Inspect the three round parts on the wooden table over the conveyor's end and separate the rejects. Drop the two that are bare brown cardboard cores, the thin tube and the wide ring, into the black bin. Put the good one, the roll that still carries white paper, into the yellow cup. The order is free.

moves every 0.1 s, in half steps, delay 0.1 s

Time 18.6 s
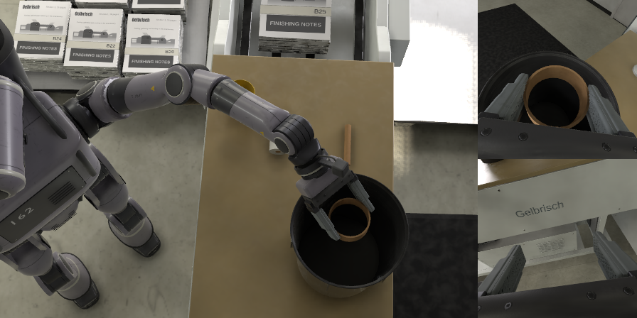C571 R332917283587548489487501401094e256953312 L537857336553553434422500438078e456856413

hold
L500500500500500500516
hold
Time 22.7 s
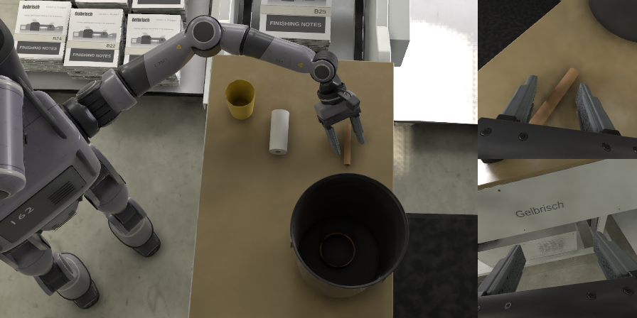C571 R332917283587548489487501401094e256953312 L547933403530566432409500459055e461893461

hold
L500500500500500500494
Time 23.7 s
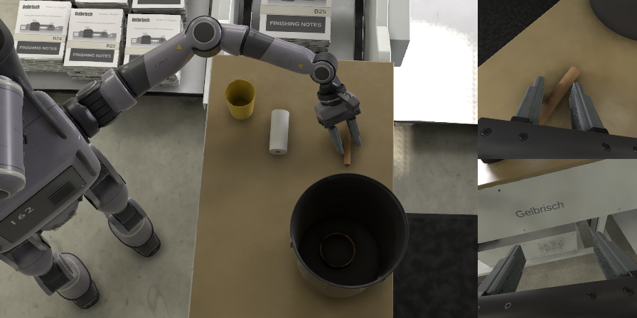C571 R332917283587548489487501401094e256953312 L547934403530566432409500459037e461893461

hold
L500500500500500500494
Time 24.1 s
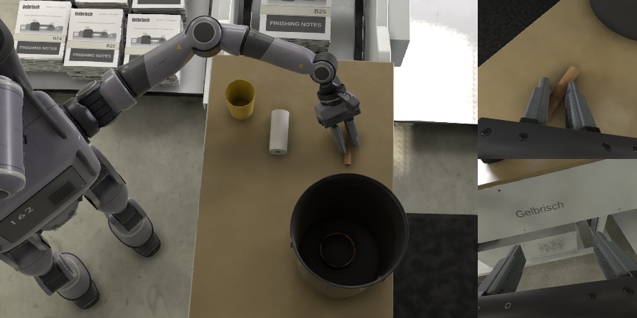C571 R332917283587548489487501401094e256953312 L547934403530566432409500459025e461893461

hold
L500502500500500500494
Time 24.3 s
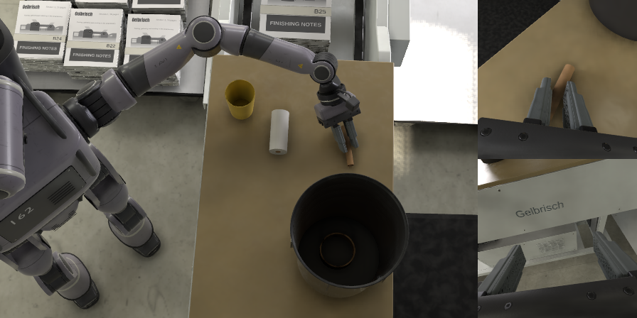C571 R331917283587548489487501401094e256953312 L547933403530566432409500459020e461893461

hold
L500502500500500500494
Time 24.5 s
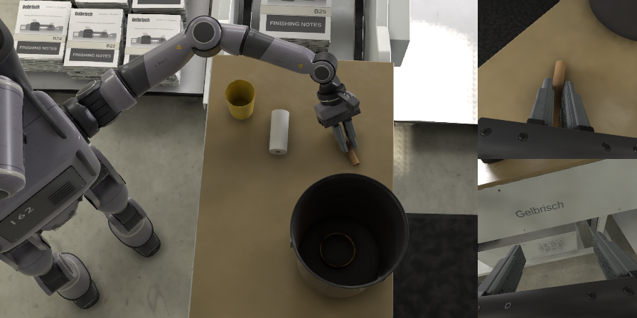C571 R331917283587548489487501401094e256953312 L547933403530566432409500459016e461893461

hold
L500500500
L500484500
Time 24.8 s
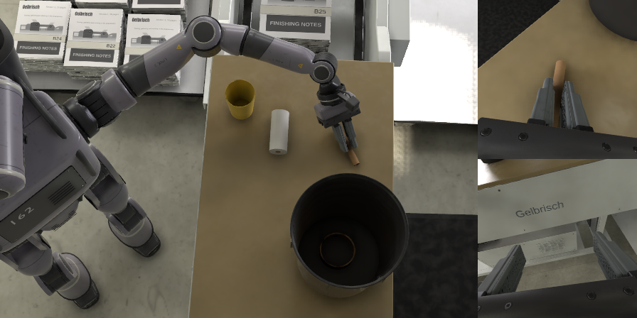C571 R331917283587548489487501401094e256953312 L547933403531566432409500459015e461893461

L497464499
L491440499e496494508
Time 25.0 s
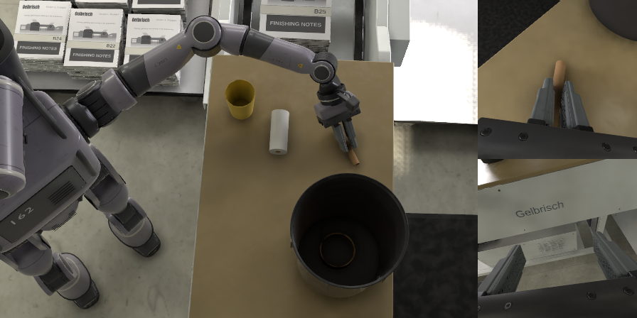C571 R332917283587548489487501401094e256953312 L547932403530566432409500459015e461892461

L485428500e492496513
L484434501e492498513
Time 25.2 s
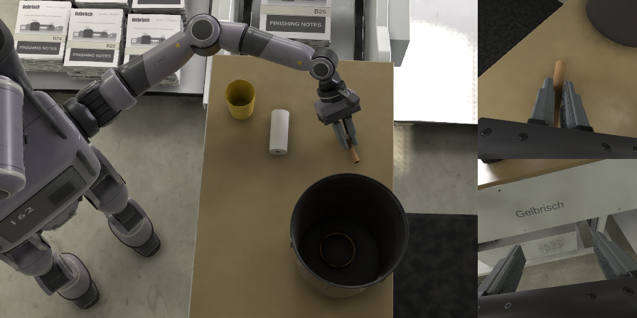C571 R332917283587548489487501401094e256953312 L546925403530566432409500459015e460892462

L486452502e496498508
L492476501e501498502
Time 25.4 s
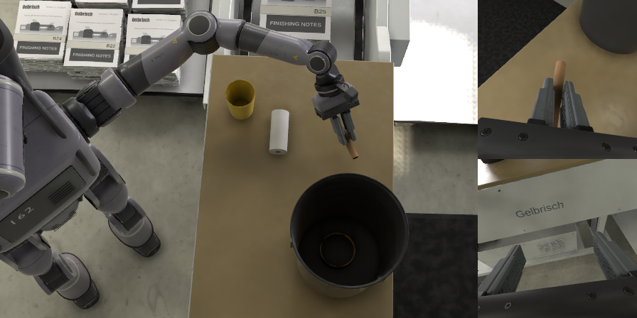C571 R331917283587548489487501401094e256953313 L544918403531566432409500459015e459892463

hold
hold
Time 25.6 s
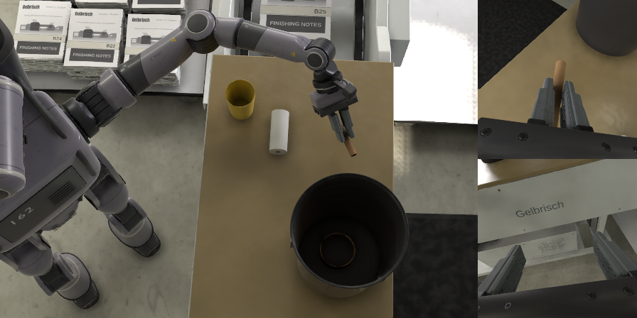C571 R332917283587548489487501401094e256953312 L543916403530566432409500459015e459892463

L500500500
hold
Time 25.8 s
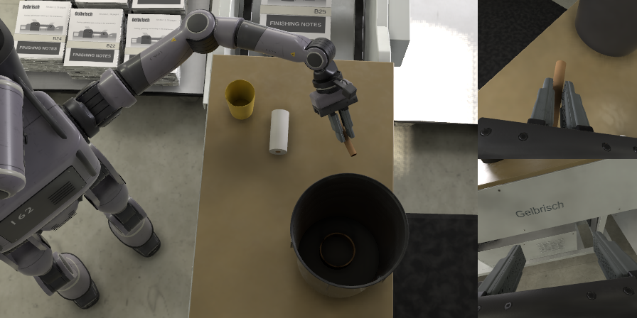C571 R332917283587548489487501401094e256953312 L543916403530566432409500459015e459892463

hold
L501480497500498500500
L501454496497494499500
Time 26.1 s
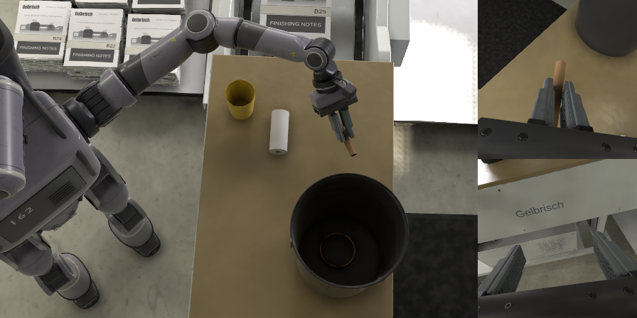C571 R332917283587548489487501401094e256953312 L544915403531566432409500459015e459891463

L501422489495488497500
L501402485492484496500
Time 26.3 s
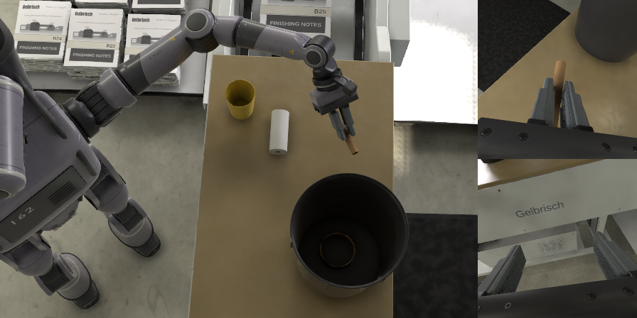C571 R332917283587548489487501401094e256953312 L544908403534565432411500455015e459889463

L502388479492482494500e496464493
L502386472492480494500e496458487
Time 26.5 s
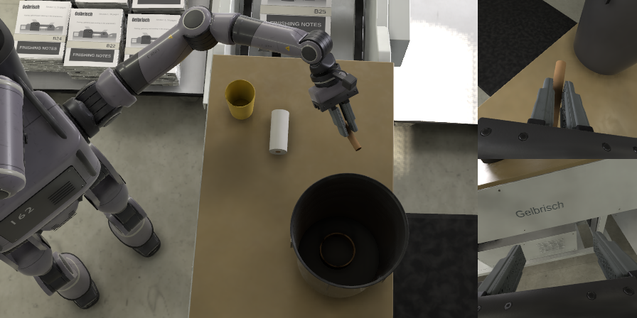C571 R332917283587548489487501401094e256953312 L544896401539562432414500450015e458885462

L501390464492480494500
L498392454492480494500
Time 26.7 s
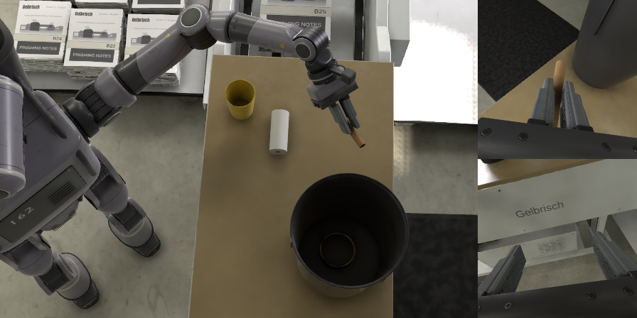C571 R332917283587548489487501401094e256953312 L544884397545560434417500444015e458880460

L496398442491482492500
L495406432491482492500
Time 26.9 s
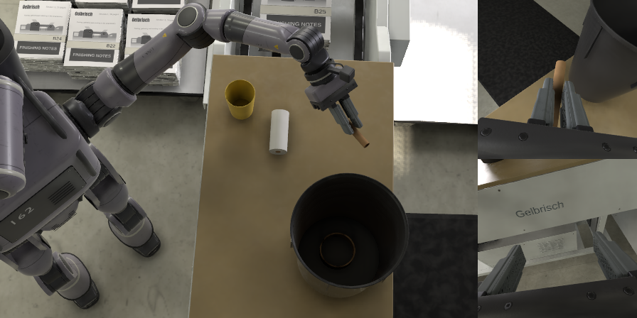C571 R332917283587548489487501401094e256953312 L543873391551557435422500438015e457873457

L494420420491480492500
L492432410491480492500
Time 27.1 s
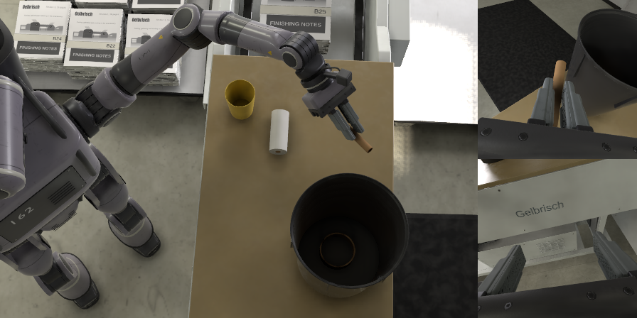C571 R332917283587548489487501401094e256953312 L543865383557553438426500433015e456866452

L490448402491482492500
L490460396493482492500
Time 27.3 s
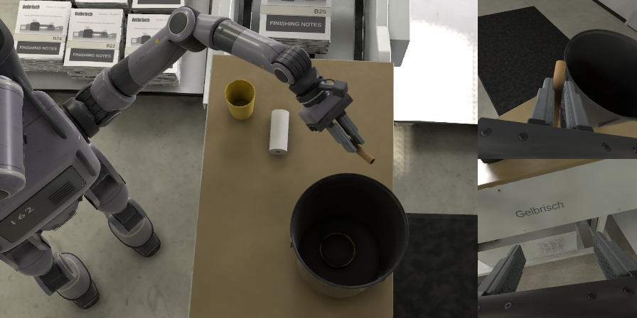C571 R331917283587548489487501401094e256953312 L541859373563550440431500428015e455861446

L489472392493480492500
L488480390493480492500e488460422
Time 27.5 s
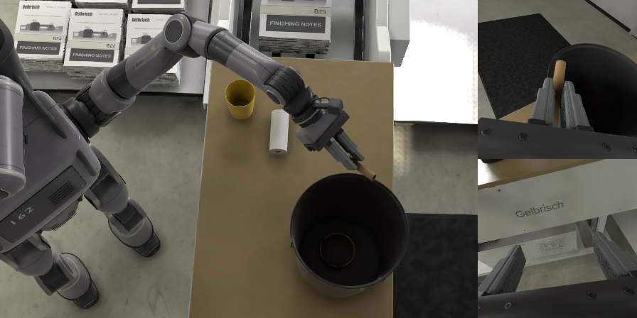C571 R332917283587548489487501401094e256953312 L540856362568547444436500423015e453855439

L487490393493482492500e494476422
L489498399493482492500e500490422
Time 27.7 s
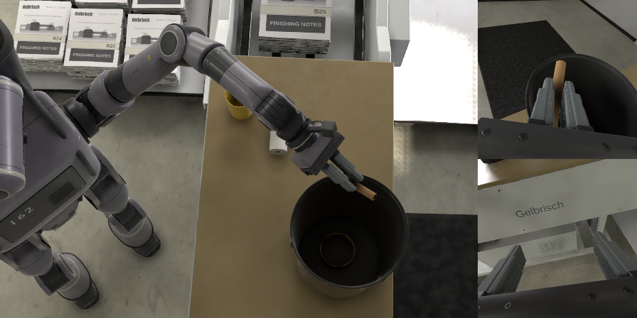C571 R331917283587548489487501401094e256953312 L539854350573544447441500419015e453852430

L491502419496486493500e503500436
L492502442496492495500e506504454
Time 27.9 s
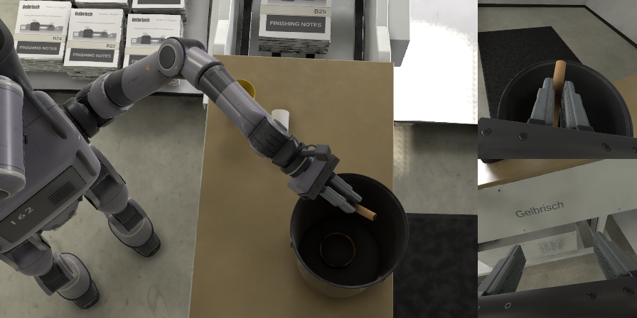C571 R332917283587548489487501401094e256953312 L538855341577541451446500416015e453852423

L495502470
L499500492
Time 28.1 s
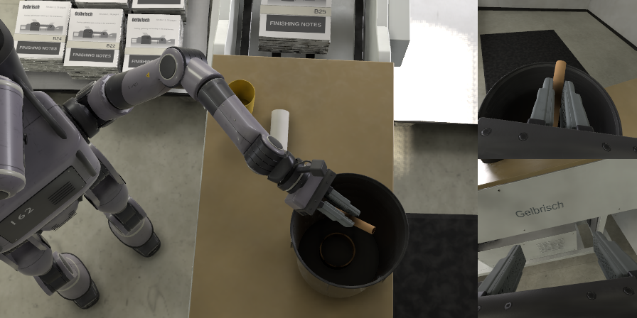C571 R332917283587548489487501401094e256953312 L537855337578540452447500415015e453852420

L500500500500500500500
hold
L500500500
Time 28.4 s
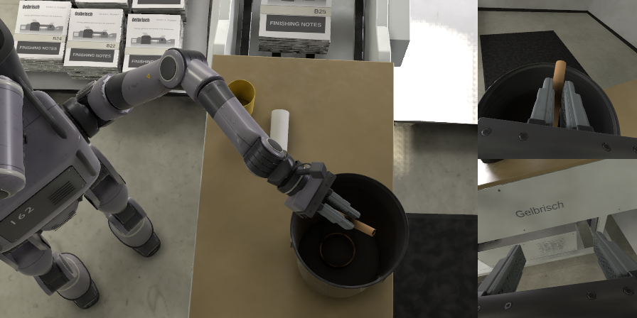C571 R332917283587548489487501401094e256953312 L537855337578540452447500415015e453852420

L501498502500500500531
hold
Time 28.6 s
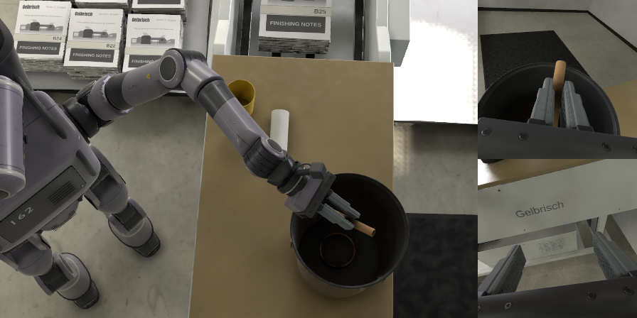C571 R332917283587548489487501401094e256953312 L537855337578540452447500415015e453852420

L500500500
hold
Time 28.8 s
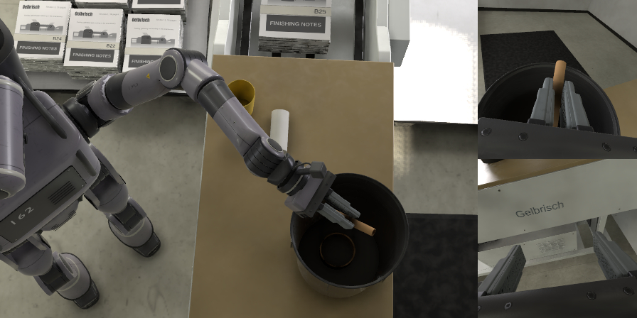C571 R332917283587548489487501401094e256953312 L537855337578540452447500415035e453852420

hold
hold
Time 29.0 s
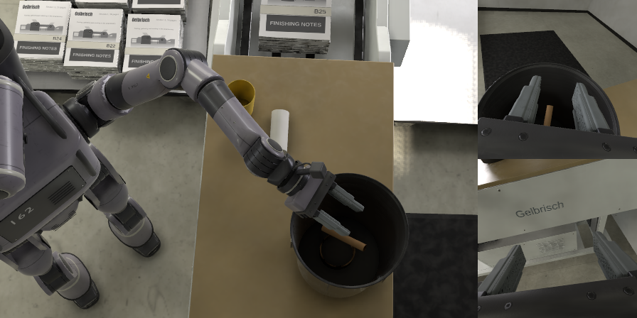C571 R332917283587548489487501401094e256953312 L537855337578540452447500415046e453852420

hold
hold
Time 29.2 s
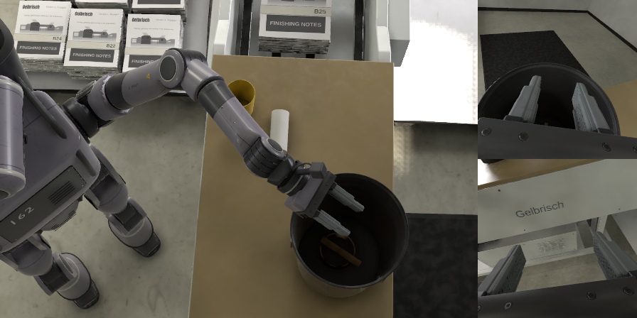C571 R332917283587548489487501401094e256953312 L537855337578540452447500415046e453852420

L489496518508498498509e499498515
L478492536517496495500e496496533
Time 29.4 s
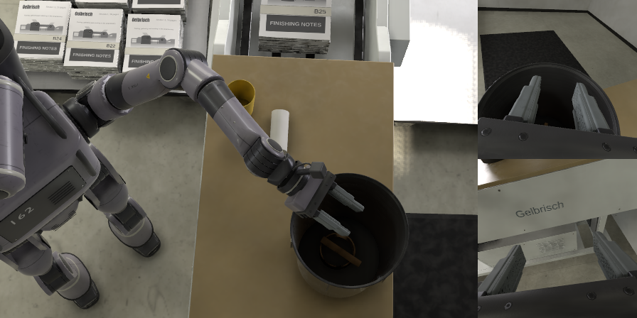C571 R332917283587548489487501401094e256953312 L537855338578540453448502415046e453852421

L467486555525494492500e494494542
L461486563533492492500e494496542
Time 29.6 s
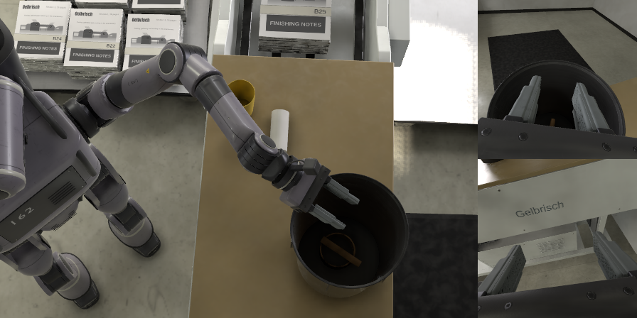C571 R332917283587548489487501401094e256953312 L533853343581542458450511414055e453852425

L460486565537492492500e494496540
L460486565540494494500e488490533
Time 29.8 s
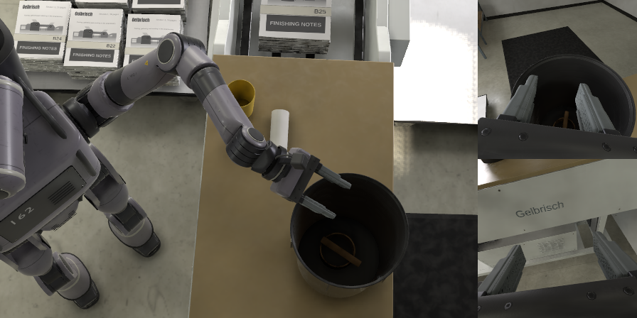C571 R332917283587548489487501401094e256953312 L529852350583544466453524415055e452851430

L458488566539494496500
L457490568539494498500
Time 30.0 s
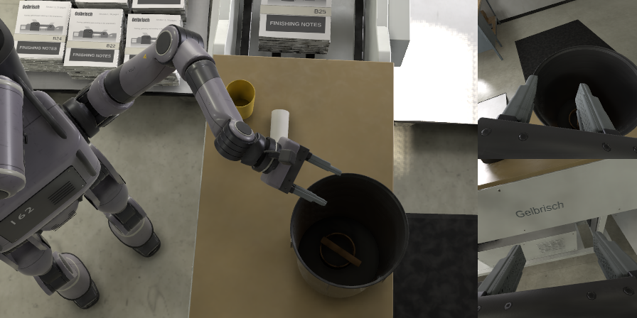C571 R332917283587548489487501401094e256953312 L525851357585547474455536418055e450850433

L455490571540494502500
L457492570541496504500
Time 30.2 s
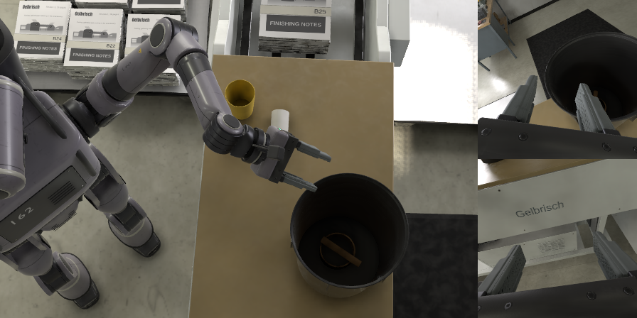C571 R332917283587548489487501401094e256953312 L520849364585549482457548423055e447848436

L455494569541496504500e490498528
L453496570540496506500e496504528
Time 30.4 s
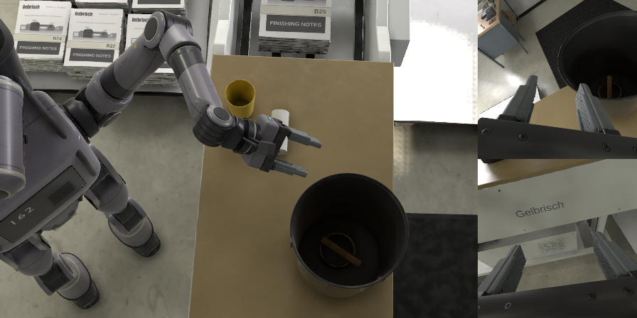C571 R331917283587548489487501401094e256953312 L515849372585552491457558431055e445847440

L454500573538496509500e488500529
L452504574539498511500e480496529
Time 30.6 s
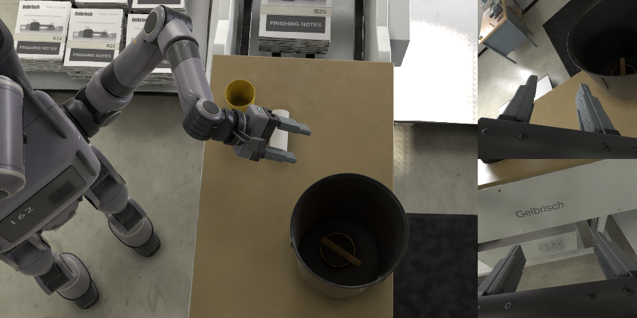C571 R332917283587548489487501401094e256953313 L510849379584555499456566439055e444847443

L451516570540498513500e482500531
L454530567538498515500e481498531
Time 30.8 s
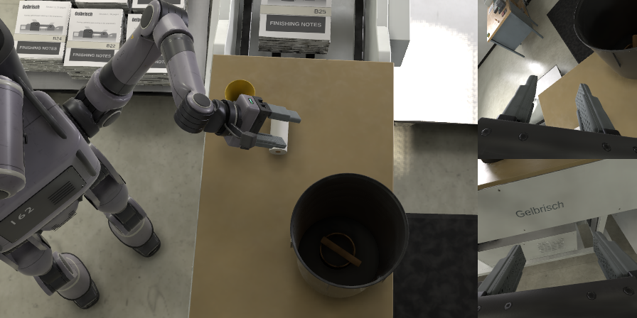C571 R331917283587548489487501401094e256953312 L505850387581558507454572448055e443847446

L463552556537500518500
L470570545536500520500
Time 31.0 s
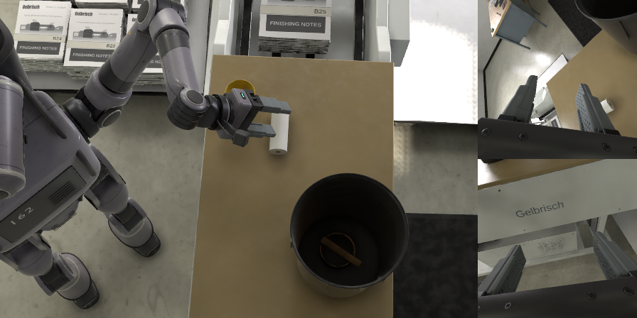C571 R331917283587548489487501401094e256953312 L501854393578560515450576458055e441848450

L479582532534500521500
L484588524534502521500
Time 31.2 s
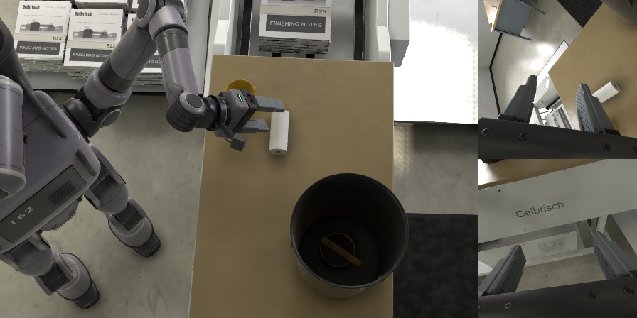C571 R332917283587548489487501401094e256953312 L499863397574563523444577468055e442849451

L486592517533502523500
L489592512531502526500
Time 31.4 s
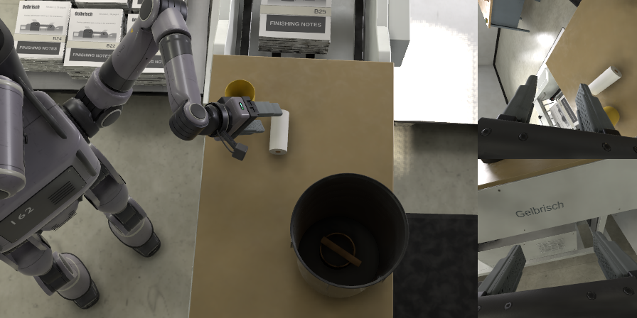C571 R331917283587548489487501401094e256953312 L497872399569566530438575478055e443850451

L492592509528504529500
L494594506526506529500
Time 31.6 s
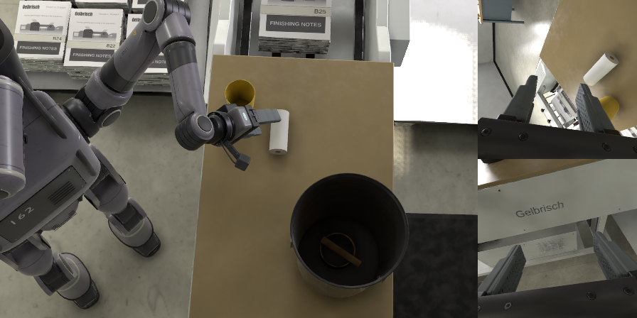C571 R332917283587548489487501401094e256953312 L497882400563569537431571486055e445851449

L494596506524506530500e517504476
L493598504523506533500e518504471
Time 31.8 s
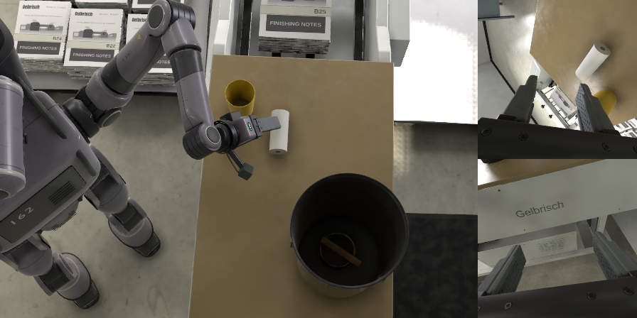C571 R332917283587548489487501401094e256953312 L496892400556572542423564494055e447852447

L494598502521506533500
L496594499519508532500
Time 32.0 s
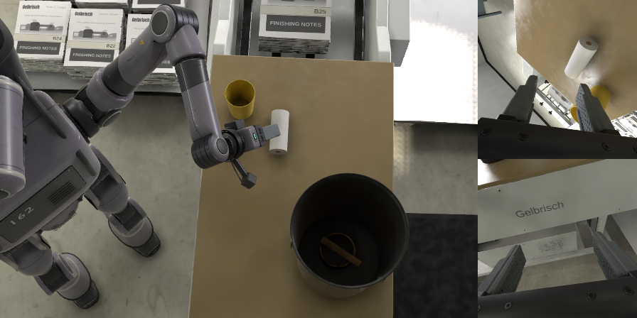C571 R331917283587548489487501401094e256953312 L495902400548574547416554501055e450853444

L498580501512506525500
L499558498507504517500
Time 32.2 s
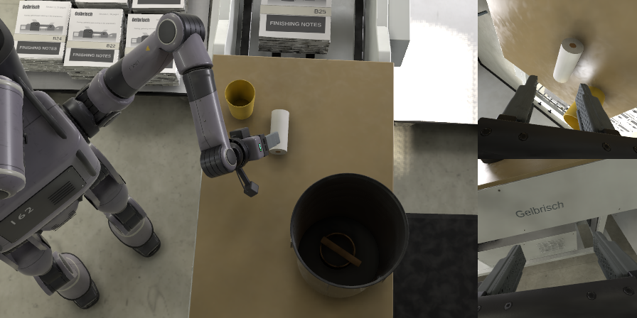C571 R332917283587548489487501401094e256953312 L495911400542576550411545506055e452855441

L499530498502502508500
hold
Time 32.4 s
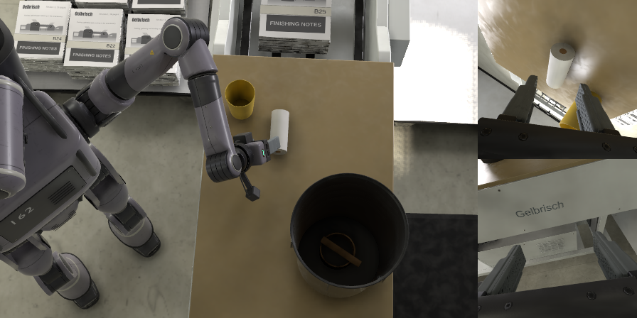C571 R332917283587548489487501401094e256953312 L495915400540577551410542507055e454856440

hold
hold
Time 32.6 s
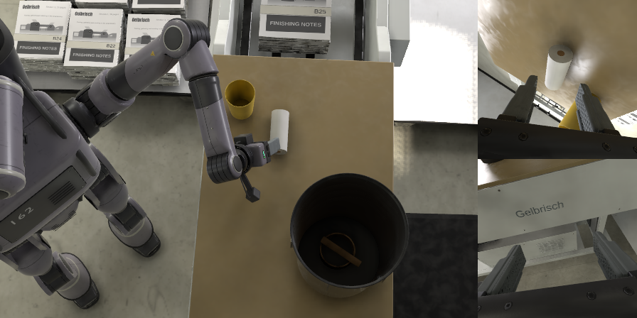C571 R331917283587548489487501401094e256953312 L495915400540577550410542507055e454856440

hold
L504514501504498501500
L512530505510496499500
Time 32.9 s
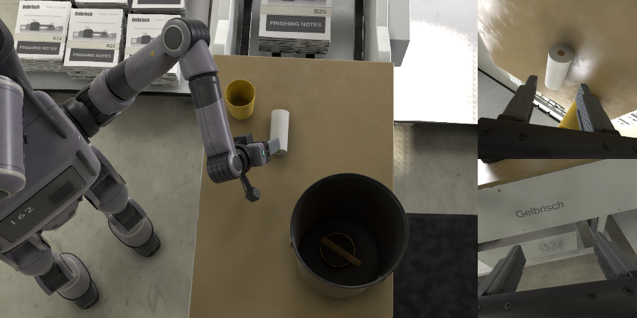C571 R332917283587548489487501401094e256953312 L495915400540577550410542507055e454856439

L522546516516492499500
L527554527518490498500
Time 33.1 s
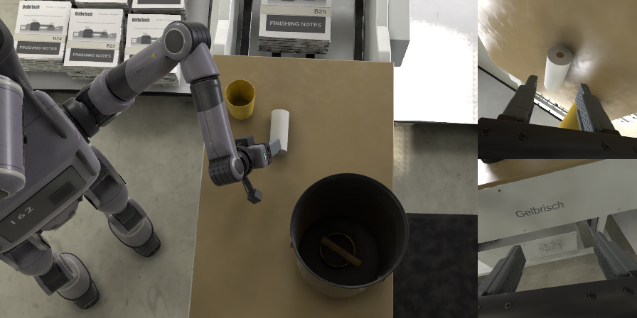C571 R331917283587548489487501401094e256953312 L497919401539574554410542507055e456857436

L527554527514494498500
L523548518
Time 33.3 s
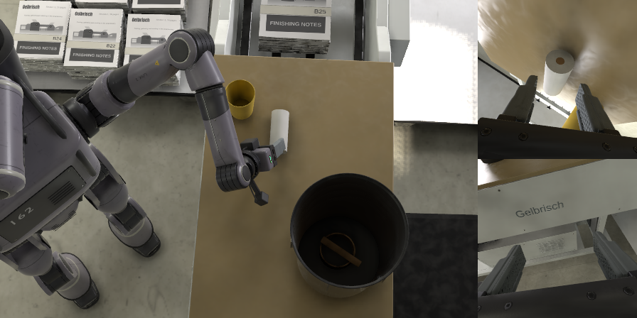C571 R332917283587548489487501401094e256953312 L500925404537570561410542507055e458859433

L516536510500500500500
L513528507
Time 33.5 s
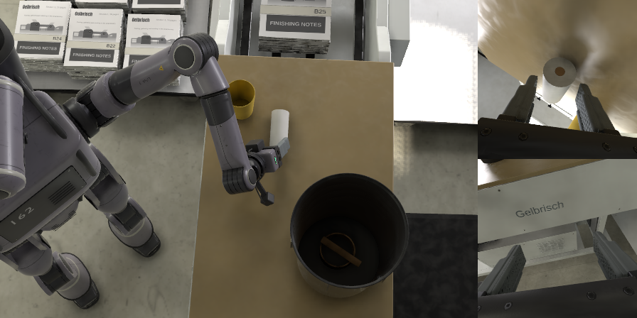C571 R332917283587548489487501401094e256953312 L502930405537569562410542507055e459861432

L508514504
hold
